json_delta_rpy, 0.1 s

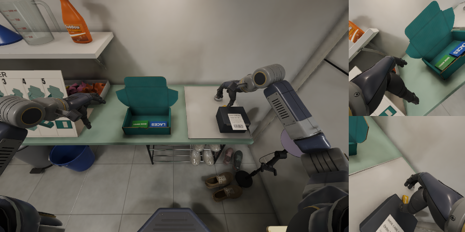R 601 -241 111, 3 2 -100, 94 35 3, 54, tips 15 12 124, 24 81 125, 6 81 125, -10 41 66, -21 39 59. L 488 322 145, 23 -5 -97, -95 20 -24, 96, tips 15 13 123, 23 -106 124, 6 -106 125, -10 -40 66, -21 -39 60. Base. Head 0 49. Camera 111 0 560, 66 0 -75, 0 -100 0

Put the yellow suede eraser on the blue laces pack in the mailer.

{"right": {"position": {"x": 11.5, "y": -17.1, "z": 0.3}, "rotation": {"roll": 0.0, "pitch": 0.1, "yaw": 2.0}}}
